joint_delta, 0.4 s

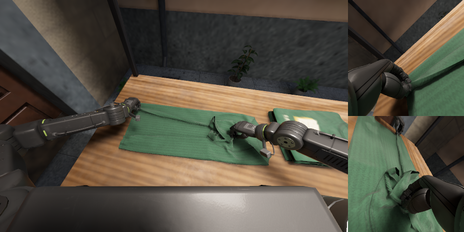R joints 98 98 -128 135 66 -30 2, 345 -279 863, 4 3 -100, 76 65 5, 0, tips 12 40 101, 19 46 105, 3 46 105, -10 42 102, -23 43 91. L joints 59 61 -88 119 9 -52 80, 521 199 848, 29 -4 -96, -95 12 -29, 0, tips 14 -37 102, 18 -50 105, 3 -48 105, -10 -44 102, -23 -46 92. Torso joints 704. Base. Head 0 56. Camera 123 0 1362, 56 0 -83, 0 -100 0

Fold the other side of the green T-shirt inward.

R492500497488505512483501t502500500i499497499m500500500r500504500l500504501 L542490490484635482425500t499500500i500504499m500500499r500496500l500496500 B500500500
